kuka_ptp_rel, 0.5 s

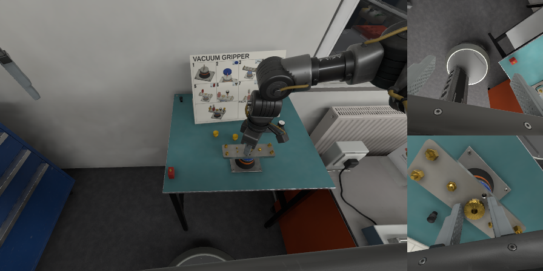R joints 99 28 -113 111 -69 1 118, 482 -204 100, 0 0 -100, -80 60 0, 36. L joints 161 42 -133 121 -76 46 -167, 391 340 421, 0 0 -100, 61 -79 0, 110. Torso joints 759. Base. Camera 126 -6 630, 63 -5 -78, -9 -100 0

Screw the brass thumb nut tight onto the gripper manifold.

R: PTP_REL {A1 2.57, A2 -1.22, A3 -4.53, A4 0.24, A5 4.07, A6 1.06, A7 -56.29}
R: GRIP(35.3)
L: PTP_REL {A1 -0.03, A2 0.07, A3 -0.01, A4 0.07, A5 0.03, A6 -0.08, A7 0.04}
